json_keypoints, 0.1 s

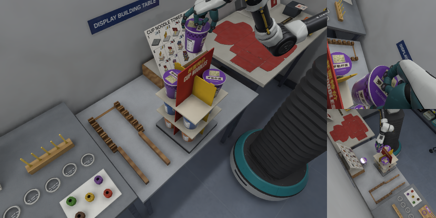R 594 -381 560, -8 -17 -98, 83 -55 3, 47, tips 14 12 125, 19 35 73, 4 112 125, -10 40 66, -21 39 59. Base. Camera 1027 169 975, -27 -54 -80, -89 45 0
{"arm": {"points": [603.0, -361.1, 677.7, 566.0, -362.6, 558.8, 621.7, -399.7, 560.7], "thumb": [13.9, 11.6, 124.7], "index": [19.4, 35.1, 72.5], "middle": [4.3, 111.7, 125.3], "ring": [-9.7, 40.4, 66.0], "little": [-21.0, 38.6, 59.1]}, "base": [0.0, 0.0, 0.000]}

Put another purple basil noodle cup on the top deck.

{"arm": {"points": [621.8, -319.6, 705.9, 591.7, -325.9, 587.0, 636.3, -352.3, 588.5], "thumb": [13.9, 25.6, 123.6], "index": [19.4, 35.1, 72.4], "middle": [4.8, 99.2, 127.6], "ring": [-9.8, 40.4, 65.2], "little": [-20.6, 38.6, 59.0]}, "base": [0.2, -0.1, 0.000]}
